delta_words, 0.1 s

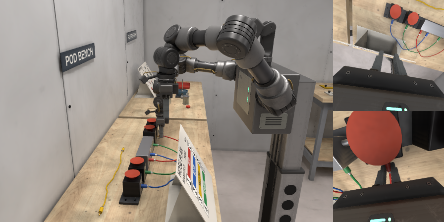R -28 678 1524, 1 100 -1, 8 0 100, 13. L 0 358 1012, 0 100 0, 1 0 100, 28. Base. Camera 733, 0 33 94, 100 0 0

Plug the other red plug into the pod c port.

R left 2 close 13 L right 0
